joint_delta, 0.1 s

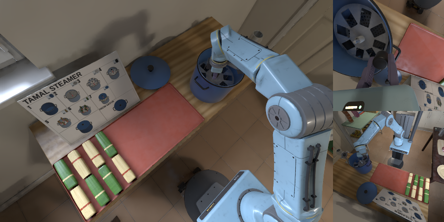R joints 13 42 -13 75 -25 83 -81, 593 -232 1069, -18 -11 -98, -56 83 0, 29. Torso joints 580. Base. Camera 457 237 1655, 23 -30 -93, -65 -76 8

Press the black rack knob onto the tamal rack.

R539539503428490529452471 B500500500
